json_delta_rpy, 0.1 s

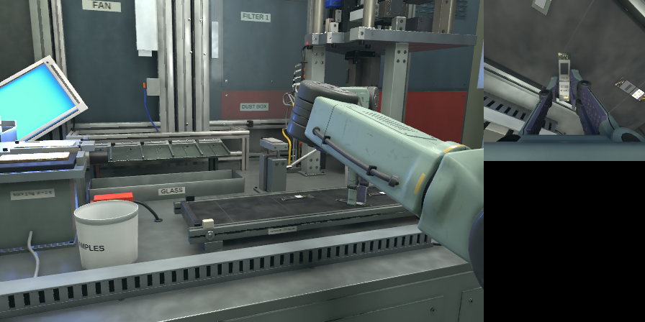R 483 -595 844, 0 0 -100, -23 -97 0, 19. Camera 342 363 1124, 43 -88 -20, -90 -44 1

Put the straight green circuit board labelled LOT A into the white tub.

{"arm": {"position": {"x": 1.3, "y": 0.7, "z": 11.0}, "grip": 0.10}}
